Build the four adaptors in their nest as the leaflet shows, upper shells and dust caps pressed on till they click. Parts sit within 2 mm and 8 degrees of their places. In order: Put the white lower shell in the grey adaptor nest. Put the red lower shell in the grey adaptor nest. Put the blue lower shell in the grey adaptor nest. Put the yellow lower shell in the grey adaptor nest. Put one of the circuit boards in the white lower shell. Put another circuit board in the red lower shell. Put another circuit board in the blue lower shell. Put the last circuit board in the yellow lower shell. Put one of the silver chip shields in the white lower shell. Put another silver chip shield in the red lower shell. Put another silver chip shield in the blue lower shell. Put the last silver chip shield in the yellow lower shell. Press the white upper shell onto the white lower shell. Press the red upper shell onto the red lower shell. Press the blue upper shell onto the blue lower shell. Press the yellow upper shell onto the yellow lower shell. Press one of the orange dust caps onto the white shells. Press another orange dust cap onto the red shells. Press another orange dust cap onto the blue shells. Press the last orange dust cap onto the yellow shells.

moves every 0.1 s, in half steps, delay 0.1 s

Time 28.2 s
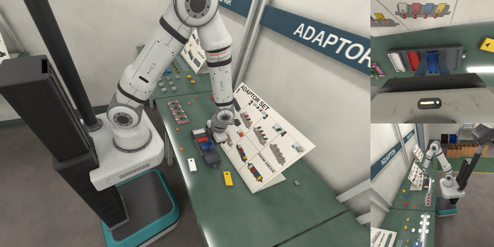C545 R539663372494600505533507406029e505519367

R499506498
R502504499
R504502499499500498500
R503502497496500495500
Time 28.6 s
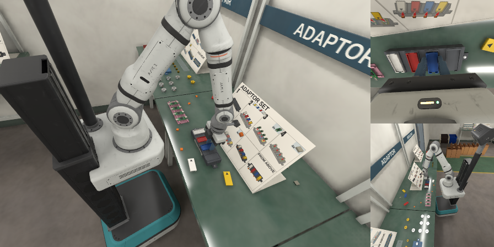C545 R539665372494600505533507406029e506520367

R502502499494500492500
R500502500492500494500
R500502500493500495500
R500502500496500495500
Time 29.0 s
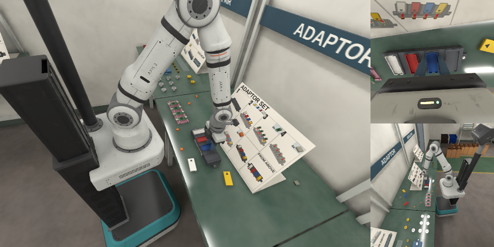C545 R540665372498600501533502406029e505520369

R498502501500500497515
R497502500500500500508
hold
R500500500
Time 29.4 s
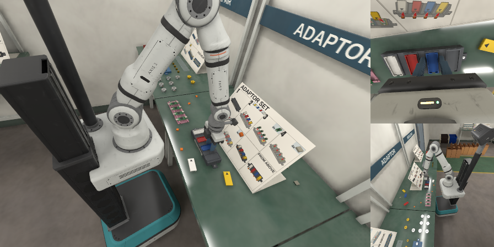C545 R539666372500600500533500406037e505520369

hold
hold
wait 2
R498486501
R498470510500502500509
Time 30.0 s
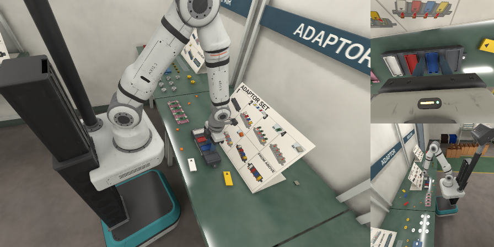C545 R539666372499600500533500406037e505520369

R496460537500506500500
R493460568500512500500
R493466596500516500500
R493472614500520500500
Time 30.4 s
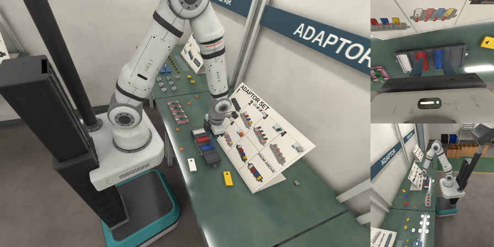C545 R539658380499600500529500404046e498516373

R495476620501522502500
R498478621503522500500
R503482621503522500500
R512484622501522502500
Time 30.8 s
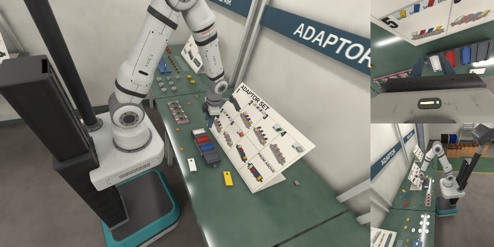C545 R538653404500600500514500401046e493515384

R522488622501522502500
R532492618502522499500
R549496610502520499500
R567502601501518502500
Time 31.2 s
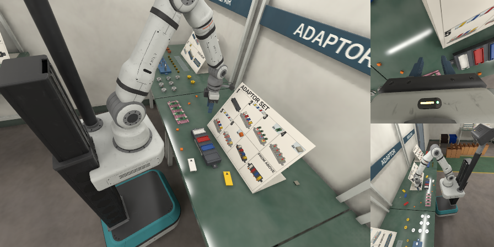C545 R542650429500600500498500400046e494519396

R587510581501516502500
R600514566502514499500
R611518544502514499500
R618524525502512499500
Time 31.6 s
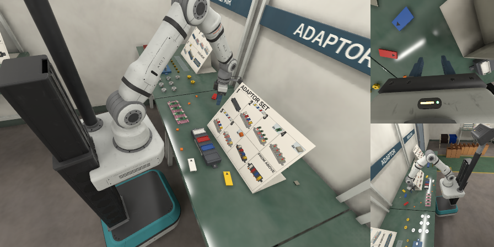C545 R559651447499600500486500401046e504530406

R622530507502512499500
R620532495502514499500
R615534486500514500500
R608538484500512500500
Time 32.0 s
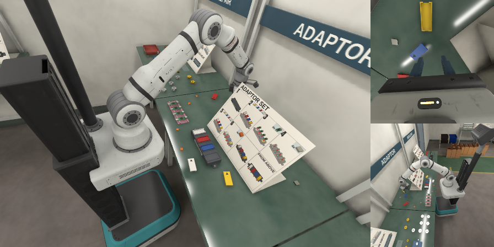C545 R584657450499600500476500403046e519546409

R590542486500510497500
R567542487500508497500
R536534491
R516528495502502499500
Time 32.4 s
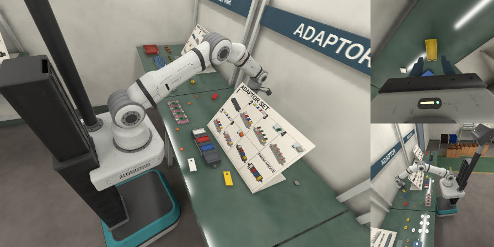C545 R602665447499600500469500405046e531563408

R503518500
R500510500
hold
hold
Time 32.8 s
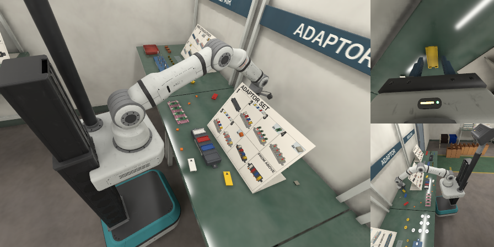C545 R604670447499600501468500405046e533567408

hold
hold
R500500500
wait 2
R500504500
R499508498500500500495
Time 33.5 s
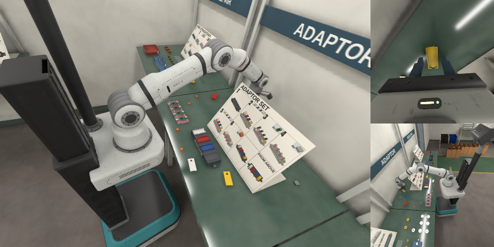C545 R605670447499600501468500405046e533567408

R499510498
R500508500
hold
hold
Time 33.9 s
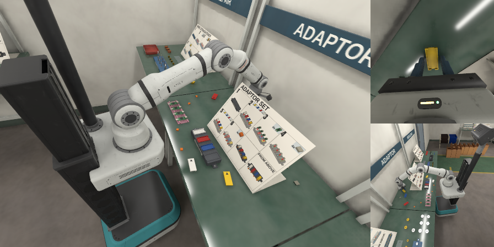C545 R605672447499600501468500405041e533568408

R497498500500502500496
hold
R500500500500500500500
hold
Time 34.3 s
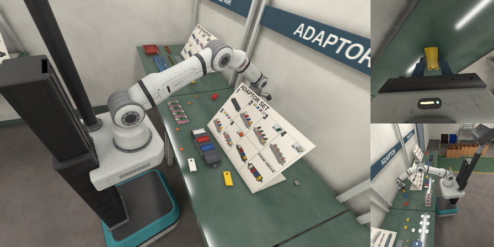C545 R604672447499600501467500406037e533568409

R500500500500500500463
hold
hold
hold
